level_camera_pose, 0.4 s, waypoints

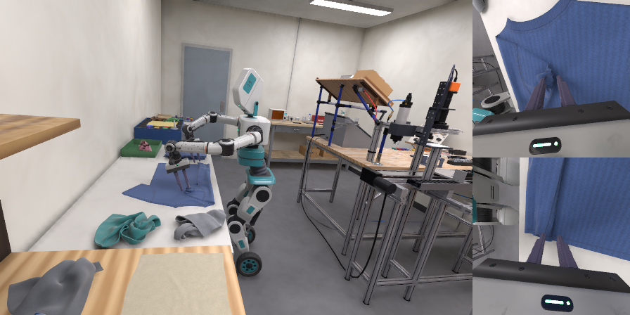R -258 592 1793, 32 95 6, -93 32 -16, 30. L -245 595 1280, 31 95 5, -93 32 -17, 30. Base. Camera 1455, 3 29 96, 100 -9 0
R436648698532595506407532484030 L439649570531595505407532483030 B500500500

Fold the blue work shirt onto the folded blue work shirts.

R420624696500600501401500483030 L433623570501600500402501483030
